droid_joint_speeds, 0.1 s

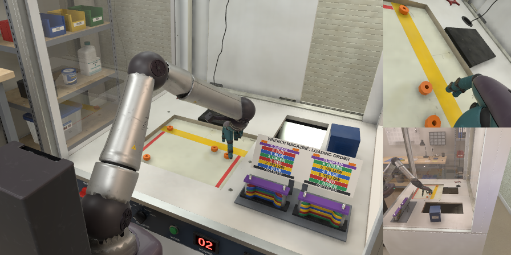R joints -9 46 -37 83 74 52 -91, 653 -62 30, 0 0 -100, 86 51 0, 96, tips 16 -11 123, 24 103 125, 7 104 125, -10 40 66, -21 39 60. Torso joints 605. Base. Camera -337 -417 693, 78 40 -49, 46 -89 1

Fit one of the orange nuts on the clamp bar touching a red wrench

[0.04, 0.07, 0.07, 0.02, 0.08, -0.07, -0.11, 0.23, -0.009, 0.042, 0.004, -0.001, -0.010, 0.005, 0.002, -0.017, 0.000, 0.000, 0.000, 0.000, 0.000, 0.000, 0.000, 0.000, 0.000, 0.000, 0.00]
